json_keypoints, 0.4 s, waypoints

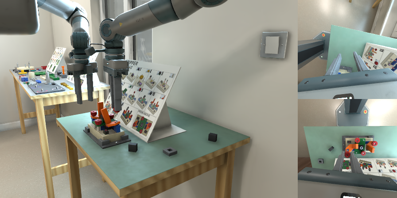R 350 -84 134, 0 0 -100, 15 99 0, 23. L 331 191 100, 0 0 -100, 94 34 0, 50. Base. Camera -1 -801 367, 55 80 -25, 83 -56 0
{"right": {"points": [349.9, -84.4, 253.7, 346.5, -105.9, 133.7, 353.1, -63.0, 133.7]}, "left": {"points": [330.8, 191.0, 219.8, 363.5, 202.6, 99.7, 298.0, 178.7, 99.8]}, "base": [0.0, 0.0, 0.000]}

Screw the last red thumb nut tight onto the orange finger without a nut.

{"right": {"points": [347.4, -84.3, 226.2, 344.9, -102.8, 106.2, 350.4, -66.1, 106.2]}, "left": {"points": [330.9, 191.0, 219.7, 363.6, 202.7, 99.7, 298.0, 178.7, 99.8]}, "base": [-0.1, 0.0, 0.000]}
